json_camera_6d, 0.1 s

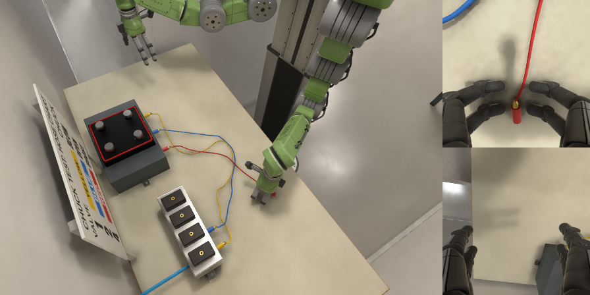R -321 -385 1043, -1 51 86, 65 66 -38, 126, tips 18 -74 147, 18 74 147, -18 74 147, -18 -74 147. L 156 155 953, -2 51 86, 54 -72 44, 31, tips 18 23 131, 18 -23 130, -18 -23 130, -18 23 130. Base. Camera 895, 1 -51 -86
{"right": {"position": [-0.321, -0.385, 1.043], "rotation": [0.761, -0.554, 0.338, 0.649, 0.660, -0.378], "gripper": 0.126, "thumb": [0.018, -0.074, 0.147], "index": [0.018, 0.074, 0.147], "middle": [-0.018, 0.074, 0.147], "ring": [-0.018, -0.074, 0.147]}, "left": {"position": [0.156, 0.155, 0.953], "rotation": [-0.845, -0.469, 0.258, 0.535, -0.724, 0.436], "gripper": 0.031, "thumb": [0.018, 0.023, 0.131], "index": [0.018, -0.023, 0.130], "middle": [-0.018, -0.023, 0.130], "ring": [-0.018, 0.023, 0.130]}, "base": [0.000, 0.000, 0.000]}

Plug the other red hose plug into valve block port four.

{"right": {"position": [-0.321, -0.385, 1.043], "rotation": [0.760, -0.554, 0.339, 0.649, 0.660, -0.377], "gripper": 0.126, "thumb": [0.018, -0.074, 0.147], "index": [0.018, 0.074, 0.147], "middle": [-0.018, 0.074, 0.147], "ring": [-0.018, -0.074, 0.147]}, "left": {"position": [0.157, 0.156, 0.954], "rotation": [-0.844, -0.470, 0.258, 0.536, -0.723, 0.436], "gripper": 0.030, "thumb": [0.018, 0.022, 0.130], "index": [0.018, -0.022, 0.130], "middle": [-0.018, -0.022, 0.130], "ring": [-0.018, 0.022, 0.130]}, "base": [0.000, 0.000, 0.000]}
